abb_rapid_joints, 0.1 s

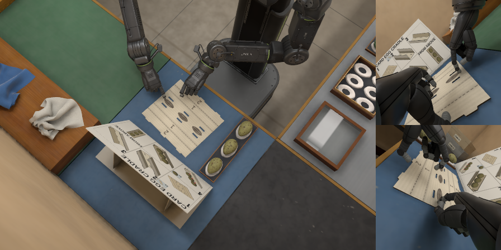R joints 58 39 -97 85 82 -26 -24, 489 -99 9, 0 2 -100, 42 91 2, 0, tips 28 66 79, 25 91 102, 5 34 54, -8 32 49, -18 31 46. L joints -2 10 -47 106 -38 -61 57, 428 15 37, 32 0 -95, -95 1 -32, 36, tips 13 -6 95, 12 -73 96, 5 -36 63, -9 -34 55, -18 -33 50. Torso joints 811. Base. Camera 890 390 1419, -24 -20 -95, -64 77 1
T_ROB_R: MoveAbsJ [58.0,39.0,-96.8,84.7,81.9,-25.7,-24.1], vmax, fine, tool0;
T_ROB_R: g_MoveTo 0.0;
T_ROB_R: Set_thumb [27.6,65.7,79.4];
T_ROB_R: Set_index [25.1,90.6,102.1];
T_ROB_R: Set_middle [4.7,33.6,53.8];
T_ROB_R: Set_ring [-8.2,31.9,49.0];
T_ROB_R: Set_little [-18.3,31.4,45.6];
T_ROB_L: MoveAbsJ [-1.7,10.5,-46.9,106.2,-38.4,-61.3,56.8], vmax, fine, tool0;
T_ROB_L: g_MoveTo 36.2;
T_ROB_L: Set_thumb [12.5,-6.1,94.5];
T_ROB_L: Set_index [12.2,-73.3,95.8];
T_ROB_L: Set_middle [5.0,-36.4,62.5];
T_ROB_L: Set_ring [-8.6,-33.8,55.1];
T_ROB_L: Set_little [-17.6,-33.1,50.2];
Set_torso [810.9];
Set_base [0.0,0.0,0.0];

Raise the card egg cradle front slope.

T_ROB_R: MoveAbsJ [59.7,39.6,-96.9,87.1,79.4,-28.0,-20.5], vmax, fine, tool0;
T_ROB_R: Set_thumb [27.6,65.5,79.2];
T_ROB_R: Set_index [25.1,82.6,104.1];
T_ROB_R: Set_middle [4.9,32.9,54.2];
T_ROB_R: Set_ring [-8.2,32.0,49.0];
T_ROB_R: Set_little [-18.3,31.6,45.2];
T_ROB_L: MoveAbsJ [-8.1,18.5,-46.4,113.5,-41.8,-56.5,60.0], vmax, fine, tool0;
T_ROB_L: g_MoveTo 38.3;
T_ROB_L: Set_thumb [12.5,-4.1,96.5];
T_ROB_L: Set_index [12.1,-74.3,96.6];
T_ROB_L: Set_middle [5.5,-36.7,62.9];
T_ROB_L: Set_ring [-8.6,-33.8,54.8];
T_ROB_L: Set_little [-17.3,-33.1,50.5];
Set_base [0.1,-0.1,0.0];
